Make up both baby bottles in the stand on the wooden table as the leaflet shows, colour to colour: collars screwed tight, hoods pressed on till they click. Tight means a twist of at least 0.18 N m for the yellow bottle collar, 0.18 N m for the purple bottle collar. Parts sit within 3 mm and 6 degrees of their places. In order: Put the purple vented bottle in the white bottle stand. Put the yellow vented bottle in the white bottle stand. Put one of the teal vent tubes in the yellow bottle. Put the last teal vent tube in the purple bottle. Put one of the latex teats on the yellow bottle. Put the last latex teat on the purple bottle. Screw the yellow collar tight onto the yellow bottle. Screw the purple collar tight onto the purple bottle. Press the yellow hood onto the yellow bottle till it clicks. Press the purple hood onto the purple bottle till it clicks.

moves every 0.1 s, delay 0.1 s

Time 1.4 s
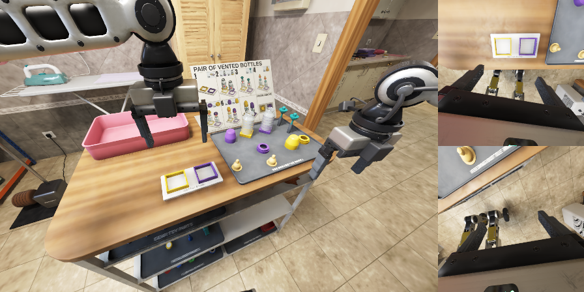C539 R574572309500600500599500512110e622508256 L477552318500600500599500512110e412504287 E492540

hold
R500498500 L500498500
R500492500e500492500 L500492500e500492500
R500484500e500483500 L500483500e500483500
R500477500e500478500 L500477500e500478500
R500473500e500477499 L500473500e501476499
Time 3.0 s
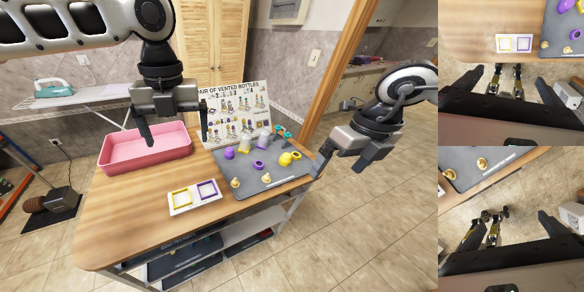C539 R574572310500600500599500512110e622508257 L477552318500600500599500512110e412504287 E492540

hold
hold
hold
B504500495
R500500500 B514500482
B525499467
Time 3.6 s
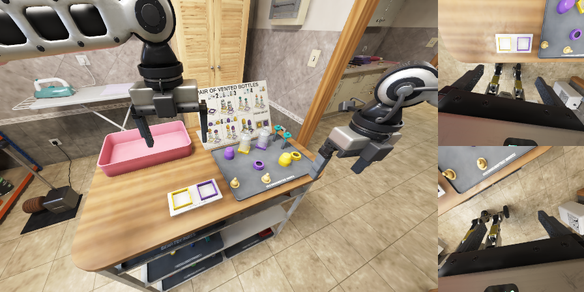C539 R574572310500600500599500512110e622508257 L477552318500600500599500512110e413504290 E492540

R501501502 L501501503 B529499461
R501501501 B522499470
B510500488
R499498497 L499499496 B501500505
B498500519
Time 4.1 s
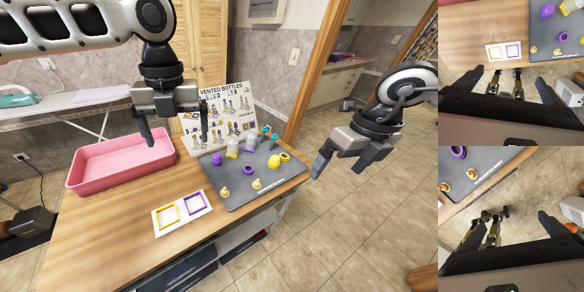C540 R574572309500600500599500512110e622508257 L477552318500600500599500512110e412504287 E492540

L499500500 B498500529
R499501502 B500500539
B500500548
L499500500 B500500556
L499500500 B500500564
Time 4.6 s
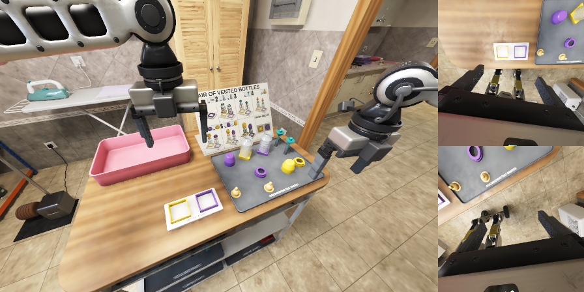C540 R574572310500600500599500512110e621507259 L477552318500600500599500512110e411504285 E492540

B501500570
L499500500 B500500575
B500500578
R499499500 B500500580
B500500580
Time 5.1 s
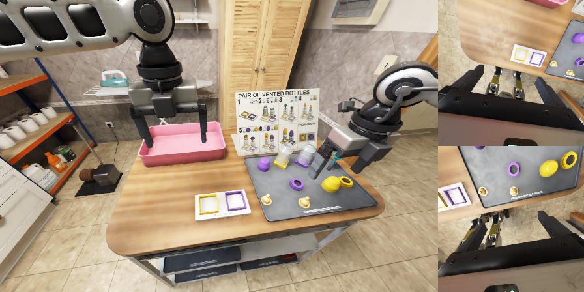C539 R574572310500600500599500512110e621507261 L477552318500600500599500512110e410504284 E492540

B500500579
B500500577
B500500573
B500500567
B500500560
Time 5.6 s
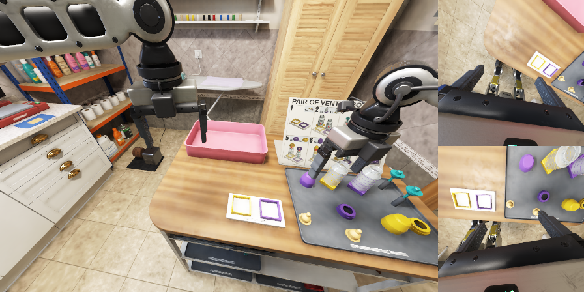C539 R574572310500600500599500512110e621507260 L477552318500600500599500512110e410504285 E492540

R501500500 B500500551
B500500542
R501500499 L501500500 B500500533
B500500523
B500500511
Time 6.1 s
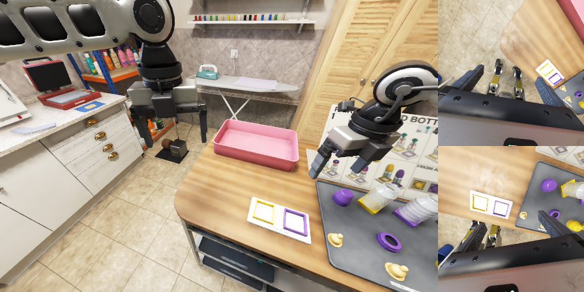C539 R574572309500600500599500512110e622508257 L477552318500600500599500512110e412504287 E492540

R501501500 L501500500
hold
hold
hold
hold
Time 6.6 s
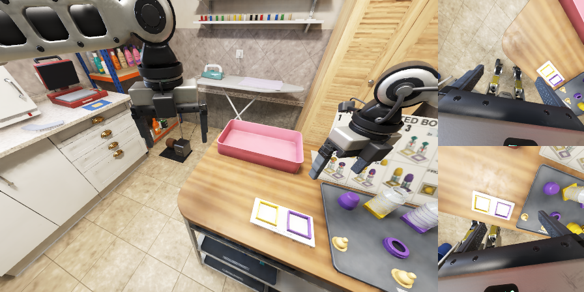C539 R574572309500600500599500512110e622508257 L477552318500600500599500512110e412504287 E492540

E491500
E468499
E435499
E401498
E376498
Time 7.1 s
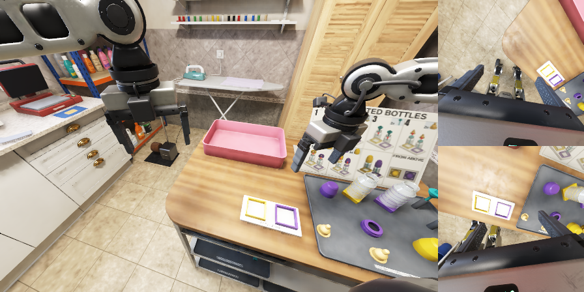C539 R555572324500600500594500533110e613508283 L459552311500600500594500534110e402504267 E479540

E364497
E367497
E384498
E414498
hold
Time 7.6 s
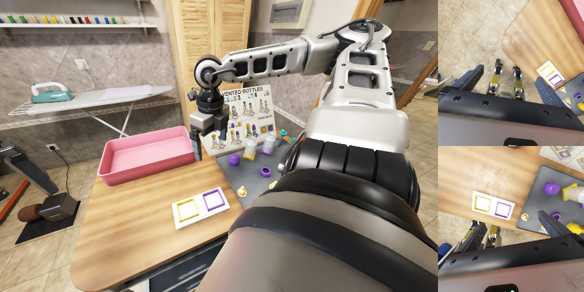C539 R485573338500600500554500584110e557508341 L417552269500600500554500584110e399505200 E442539

hold
hold
hold
hold
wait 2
R508502509500503500500
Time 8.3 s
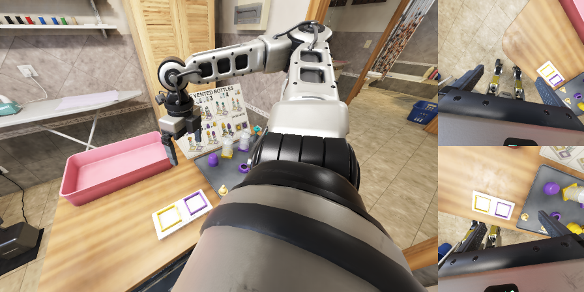C538 R477573337500600500547500588110e548508346 L414552263500600500547500588110e402505192 E437539

R515504518500506500494
R517505521500508500500e520532500
R516506519500509500500e518508494
R516505519500510500500e515485489
R518505520501511499495e515473486
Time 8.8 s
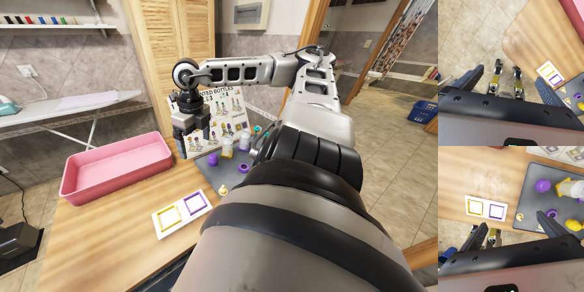C538 R484575345499600499558501581104e558515343 L414552263500600500547500588110e402505192 E437539

R524508527501516499500
R530510534500522500495
R534510538500525500500
R534510539500527500495
R534511539500528500500
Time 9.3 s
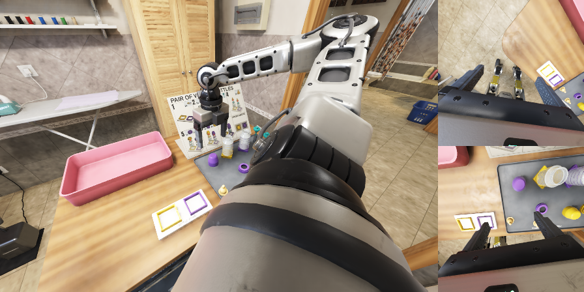C538 R500580362500600500583500555089e564504335 L414552263500600500547500588110e402505192 E437539

R534510539501528500495
R534510538501528499500
R533510538500528499495
R533511539500526500500
R533511539500524500496
